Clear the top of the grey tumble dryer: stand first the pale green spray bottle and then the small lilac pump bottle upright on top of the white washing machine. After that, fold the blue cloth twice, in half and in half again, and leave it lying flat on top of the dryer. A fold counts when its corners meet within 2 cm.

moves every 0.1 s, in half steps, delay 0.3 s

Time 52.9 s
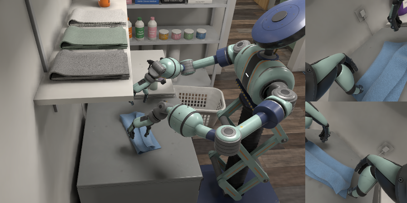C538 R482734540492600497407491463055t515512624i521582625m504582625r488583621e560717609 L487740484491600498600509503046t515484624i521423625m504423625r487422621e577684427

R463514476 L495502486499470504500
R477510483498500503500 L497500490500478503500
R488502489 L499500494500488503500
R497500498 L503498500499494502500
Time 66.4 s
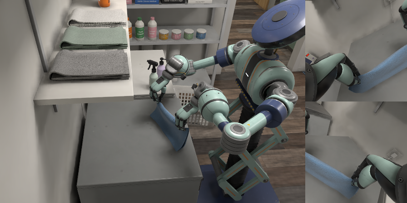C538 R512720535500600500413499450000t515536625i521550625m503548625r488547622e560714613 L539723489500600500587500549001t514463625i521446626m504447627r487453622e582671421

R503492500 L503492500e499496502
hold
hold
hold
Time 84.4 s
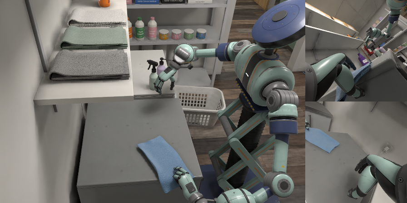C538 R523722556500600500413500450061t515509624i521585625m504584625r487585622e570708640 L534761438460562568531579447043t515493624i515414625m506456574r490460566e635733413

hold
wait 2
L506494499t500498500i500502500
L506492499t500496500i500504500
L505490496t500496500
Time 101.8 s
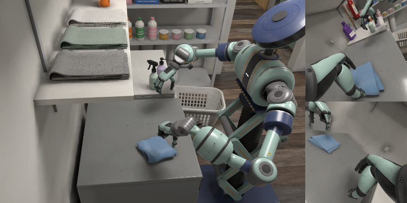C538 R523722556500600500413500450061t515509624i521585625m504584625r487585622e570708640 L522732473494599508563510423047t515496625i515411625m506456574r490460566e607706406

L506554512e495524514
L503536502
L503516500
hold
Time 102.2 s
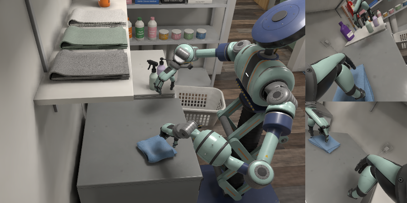C538 R523722556500600500413500450061t515509624i521585625m504584625r487585622e570708640 L524745480492599510563513424047t515496625i515411625m506456574r490460566e608711408

hold
hold
L503504500
L502512501
L503518502
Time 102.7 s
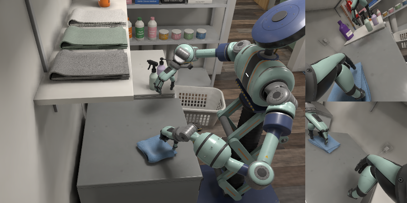C538 R523722556500600500413500450061t515509624i521585625m504584625r487585622e570708640 L524748480492599510563513424047t515496625i515411625m506456574r490460566e609713408

L504518501
L504518501
L504514501
L503508502
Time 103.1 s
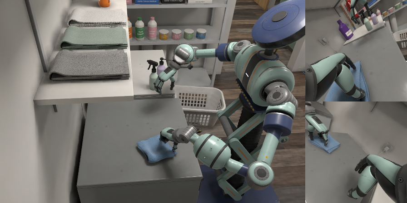C538 R523722556500600500413500450061t515509624i521585625m504584625r487585622e570708640 L524751481492599510563513424047t515496625i515411625m506456574r490460566e609714409

hold
hold
L503502500
L503502500502500501500t502501500i500498500
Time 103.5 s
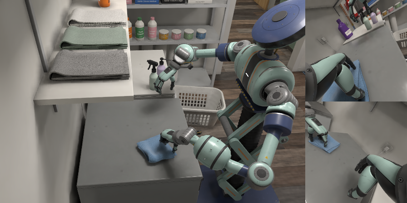C538 R523722556500600500413500450061t515509624i521585625m504584625r487585622e570708640 L524753481492599510563513424047t514496624i515411625m506456574r490460566e610715409

L500502503t502506500i500493500
L499502504t502507500i500492500
L499502504t502507500i500493500
L500502503t501506500i500496500
L500502503t501505499i500499500
Lt500498500i500504501
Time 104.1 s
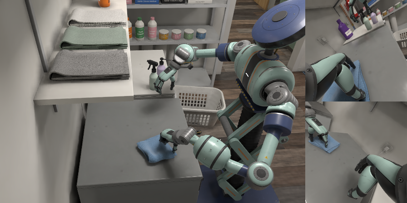C538 R523722556500600500413500450061t515509624i521585625m504584625r487585622e570708640 L523753481491599510563513424053t515499625i515405625m506456574r490460566e609715409

Lt500489501i500513502m500500498r500500498
Lt501479501i501521502m500500497r500500497
Lt501478500i501520500m500500497
Lt501486500i501511500m500500497r500500497
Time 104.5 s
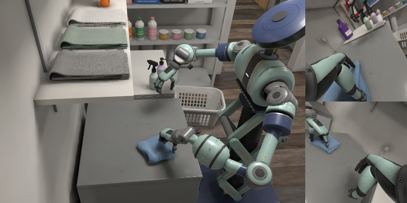C538 R523722556500600500413500450061t515509624i521585625m504584625r487585622e570708640 L523753482492599510563513424057t515502624i515403626m506456574r490460566e609715410

Lt500495499i500504499m500500497r500500497
Lt500487498i500512497m500500497
Lt500489498i500511497m500500497r500500497
Lt500493499i500507498m500500497
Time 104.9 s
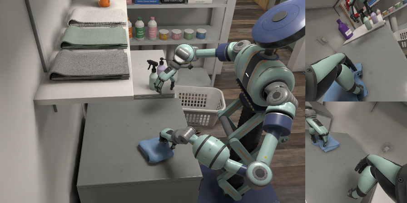C538 R523722556500600500413500450061t515509624i521585625m504584625r487585622e570708640 L523753482491599510563513424027t515482625i516423627m506456570r490460562e609715410

Li500502500r500499498
Li500500501m500499500r500499500
Lt498514501i504489501m500500501r500499501
Lt496525501i504485502
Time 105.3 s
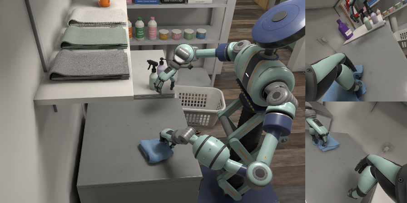C538 R523722556500600500413500450061t515509624i521585625m504584625r487585622e570708640 L523754482491599511563514424015t515474624i515430625m506456566r490459559e609715410

Lt496522501i504485501
Lt497517500i503485500
Lt498514499i502487499
Li501490499
Li500493499
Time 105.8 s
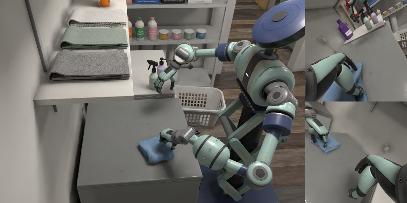C538 R523722556500600500413500450061t515509624i521585625m504584625r487585622e570708640 L523753482491599511563514424040t512491625i519417627m506456567r490458560e609715410

Li500495499
hold
hold
L503504500497500498500
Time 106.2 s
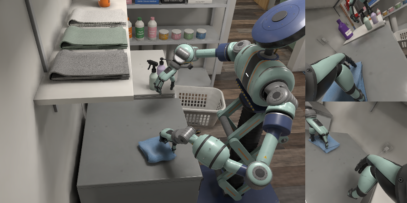C538 R523722556500600500413500450061t515509624i521585625m504584625r487585622e570708640 L523753482491599510563513424058t510503625i521403626m506456567r490458560e609715410

L502504501494500495500
L502504501495500496500
hold
hold
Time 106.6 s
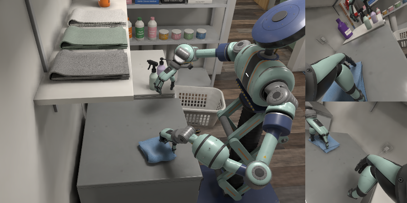C538 R523722556500600500413500450061t515509624i521585625m504584625r487585622e570708640 L523753482493599508563511423060t510503625i521401625m506456567r490458560e608715410

Li500500501
Li500496500
Li500495499
Li501491497
hold
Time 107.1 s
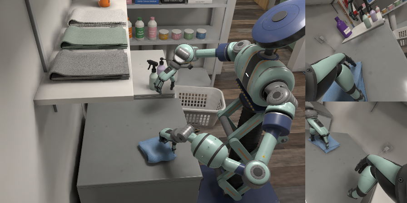C538 R523722556500600500413500450061t515509624i521585625m504584625r487585622e570708640 L523754482494600507563509423061t510504625i521400626m506456567r490458560e607715411

hold
hold
hold
hold
